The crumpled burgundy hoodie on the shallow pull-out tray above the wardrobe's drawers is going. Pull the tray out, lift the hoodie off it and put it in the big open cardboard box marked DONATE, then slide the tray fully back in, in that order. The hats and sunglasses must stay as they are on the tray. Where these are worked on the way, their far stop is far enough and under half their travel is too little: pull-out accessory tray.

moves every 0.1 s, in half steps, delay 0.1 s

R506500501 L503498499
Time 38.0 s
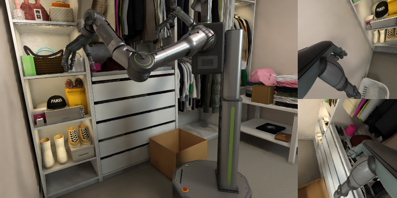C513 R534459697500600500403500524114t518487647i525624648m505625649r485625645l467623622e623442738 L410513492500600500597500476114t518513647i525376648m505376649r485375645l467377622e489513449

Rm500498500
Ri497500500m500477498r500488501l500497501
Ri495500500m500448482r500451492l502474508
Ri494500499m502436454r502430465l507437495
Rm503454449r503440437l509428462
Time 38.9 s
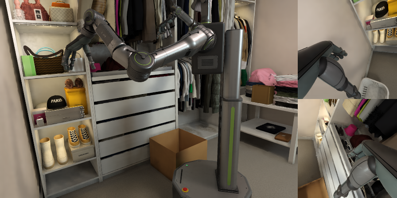C513 R534459697500600500403500524080t518487647i519619649m507552594r488547580l474545576e623442738 L410513492500600500597500476114t518513647i525376648m505376649r485375645l467377622e489513449

R504496500l501501497e496500503 L503494499
R504486500l501500498e496490503 L503484499e497488505
R504472500e496476503 L503470499e497474505
R504458500e495462502 L503456499e497460505
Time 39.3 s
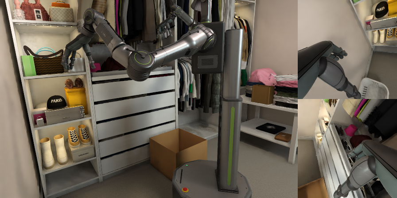C513 R534458697500600500403500524081t518487647i519619649m507552588r488547579l475547571e623442738 L410512492500600500597500476114t518513647i525376648m505376649r485375645l467377622e489513449

R506444501r500501500e487460507 L503442499e495448504
R506432501e464472517 L503430499e493440505
R504432502e464472517 L503432499e493440505
R504438502e466470514 L503436499e495442506
